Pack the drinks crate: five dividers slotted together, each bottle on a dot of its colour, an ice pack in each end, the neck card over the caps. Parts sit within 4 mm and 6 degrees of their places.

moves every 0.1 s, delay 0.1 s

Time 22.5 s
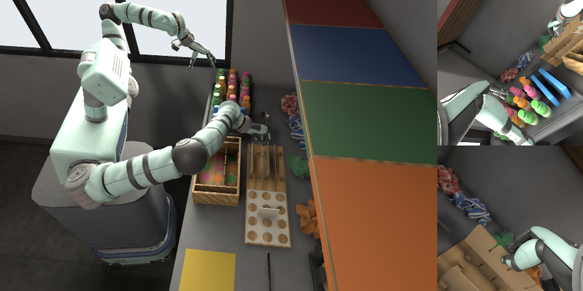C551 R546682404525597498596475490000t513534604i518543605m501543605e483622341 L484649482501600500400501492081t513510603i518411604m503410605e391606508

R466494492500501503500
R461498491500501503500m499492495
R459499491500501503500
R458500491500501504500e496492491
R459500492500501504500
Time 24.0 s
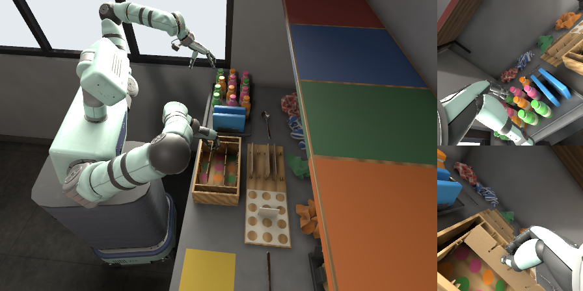C551 R497680393513599497598487487000t513534604i518543605m503544604e475606331 L484649482501600500400501492081t513510603i518411604m503410605e391606508

hold
R499499500
R499500500500499500500
R500501500501498500500
R500502500502498500500
R500502500502498501500
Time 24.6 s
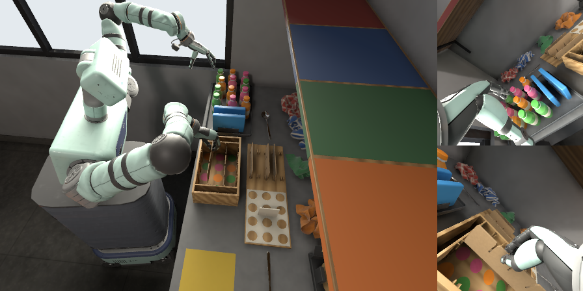C551 R497680394513599498598487488000t513534604i518543605m503544604e476606330 L484649482501600500400501492081t513510603i518411604m503410605e391606508

R500502500502499501500
R500502500502499500500
hold
hold
hold
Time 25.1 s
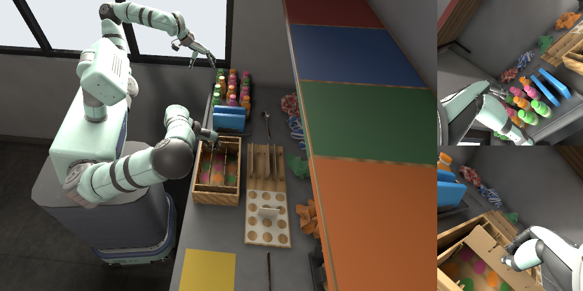C551 R498682394512599501599488490000t513534604i518543605m503544604e477608329 L484649482501600500400501492081t513510603i518411604m503410605e391606508

R499499499
R499500499
R499501499
R499502498501500500500
R499503498
R499505499
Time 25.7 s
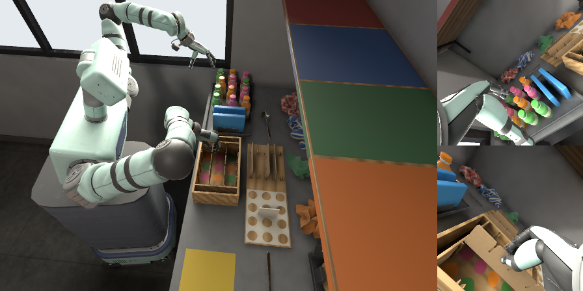C551 R498683394512599502599488490000t513534604i518543605m503544604e477609329 L484649482501600500400501492081t513510603i518411604m503410605e391606508

R499506499
R499507499
R499509499
R499511498t502527486i498480489m502491495
R499512499
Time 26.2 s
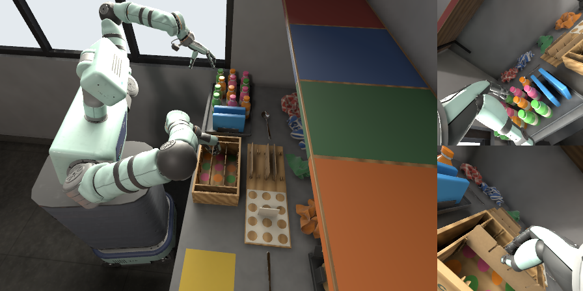C551 R498688394512599502599488490000t513534604i518543605m503544604e479611330 L484649482501600500400501492081t513510603i518411604m503410605e391606508

R499513500
R499513499m498493497
R499513498
R499513499
R499512499t503527486m500491495
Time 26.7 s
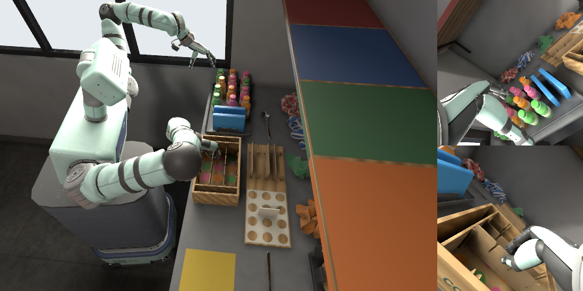C551 R498696394512599502599488490000t512534604i518543605m503544605e481616333 L484649482501600500400501492081t513510603i518411604m503410605e391606508

R499509499
R499506499
R500503499
R500501499
hold
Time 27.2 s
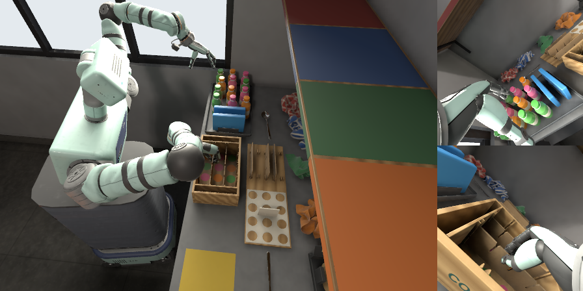C551 R498701394512599502599488490000t512534604i518543605m503544604e482619334 L484649482501600500400501492081t513510603i518411604m503410605e391606508

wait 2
Rt502514494i499489495m501495497
Rt500501500i500499500m500499500
Rt500499500i500501500m500501500
R499499500t500499500i500502500m500502500
Rt500499499i500502499m500503499
Rt500498500i500503500m500503500
Rt500496500i500506500m500505501
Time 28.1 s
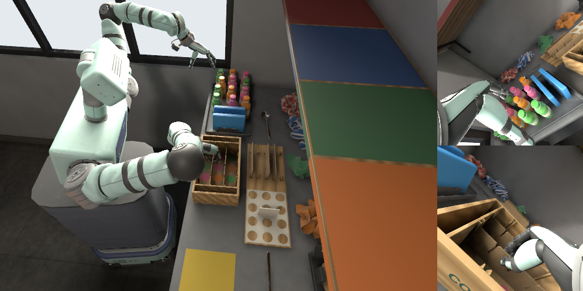C551 R498701394512599502599488490002t512531604i518545605m503545604e483619335 L484649482501600500400501492081t513510603i518411604m503410605e391606508

hold
Rt501498500
Rm501502500
hold
hold
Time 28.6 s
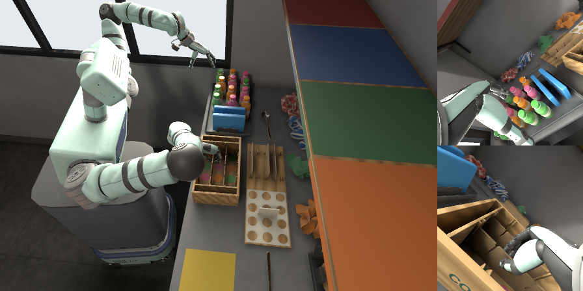C551 R498701394512599502599488490011t512527604i518551605m503550605e483619335 L484649482501600500400501492081t513510603i518411604m503410605e391606508

hold
R499495499
R499490499
R499482499
R500476499e495490491
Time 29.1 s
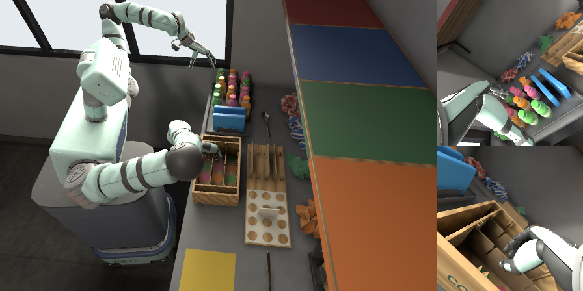C551 R498698394512599502599488490011t513527604i518551605m504551605e482618334 L484649482501600500400501492081t513510603i518411604m503410605e391606508

R505476500
R513479500
R525485500499500499500
R535492500
R542496501500500498500
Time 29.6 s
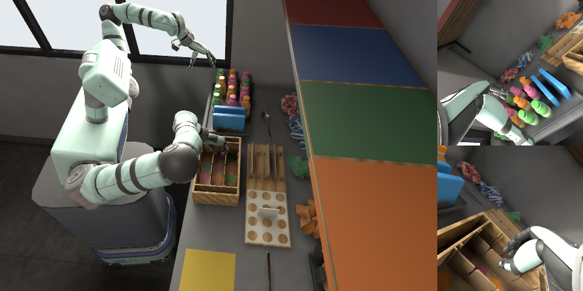C551 R506688395513599501599488490011t513527604i518551605m504551605e480614330 L484648482501600500400501492081t513510603i518411604m503410605e391607507

R545499502500500498500
R546500501499500498500
R547500500
R547499501500501498500
R547499501
